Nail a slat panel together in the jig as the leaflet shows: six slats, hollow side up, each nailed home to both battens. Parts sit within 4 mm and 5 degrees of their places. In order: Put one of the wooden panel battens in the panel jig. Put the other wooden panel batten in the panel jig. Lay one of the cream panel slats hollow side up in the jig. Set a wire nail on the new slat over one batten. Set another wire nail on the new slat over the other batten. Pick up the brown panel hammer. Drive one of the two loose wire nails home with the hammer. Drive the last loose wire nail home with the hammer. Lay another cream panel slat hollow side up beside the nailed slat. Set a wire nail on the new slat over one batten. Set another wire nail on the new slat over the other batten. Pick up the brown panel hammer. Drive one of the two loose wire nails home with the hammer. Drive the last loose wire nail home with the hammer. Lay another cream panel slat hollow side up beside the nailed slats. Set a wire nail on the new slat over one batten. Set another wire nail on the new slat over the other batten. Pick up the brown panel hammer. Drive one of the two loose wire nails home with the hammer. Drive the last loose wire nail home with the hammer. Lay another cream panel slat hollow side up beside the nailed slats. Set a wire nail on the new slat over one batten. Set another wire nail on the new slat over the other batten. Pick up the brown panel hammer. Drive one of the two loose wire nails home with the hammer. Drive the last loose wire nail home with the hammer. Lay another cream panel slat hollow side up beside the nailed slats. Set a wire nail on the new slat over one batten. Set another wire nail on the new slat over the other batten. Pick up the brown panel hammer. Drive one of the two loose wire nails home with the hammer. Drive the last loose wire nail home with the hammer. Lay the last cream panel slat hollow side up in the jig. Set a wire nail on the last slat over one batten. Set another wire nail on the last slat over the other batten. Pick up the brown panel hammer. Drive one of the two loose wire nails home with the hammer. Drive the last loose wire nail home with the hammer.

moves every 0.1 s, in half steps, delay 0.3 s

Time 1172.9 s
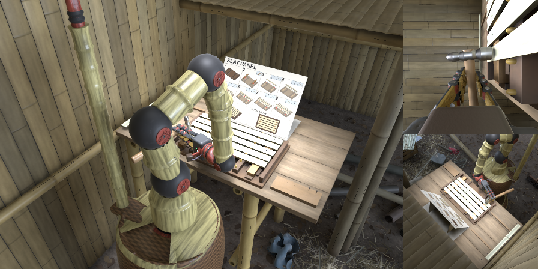C538 R473712530433504574505600500024e502607461

R515358486522498520500
R502452489502498504500
R485626502479500479500
R496538502497500500500
R513358485522500520500
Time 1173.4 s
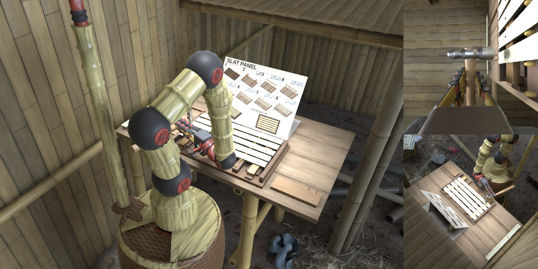C538 R475698530434494575498600505022e498602456

R502452489503500503500
R485628502479500479500
R496540504496500499500e514530518
R513358488522500520500
R502450489502500504500
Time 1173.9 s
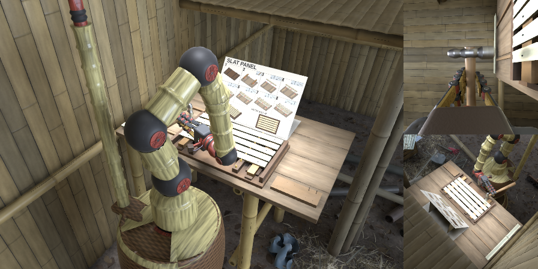C538 R474698529434497575501600504022e497601455

R486628501477498477500
R496540502496498499500
R513358488524500521500
R502452489502500504500
R485628502477500477500
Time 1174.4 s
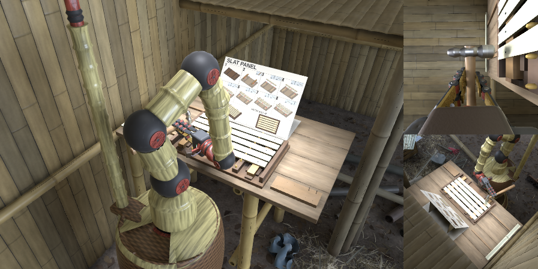C538 R473710529433503574505600500022e501607460

R496540502497500497500
R513358488524500521500
R504452490503500503500
R485628502477500477500
R496538502496500499500
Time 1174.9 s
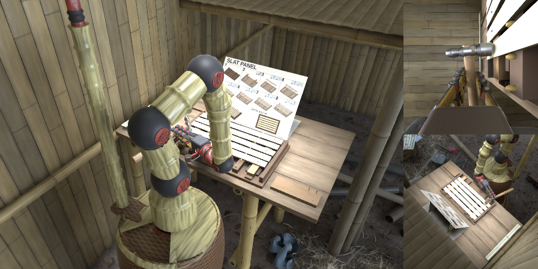C538 R473710530434501575503600502023e501608460

R516336485528500525500
R513314474528498525500
R500412479
hold
hold
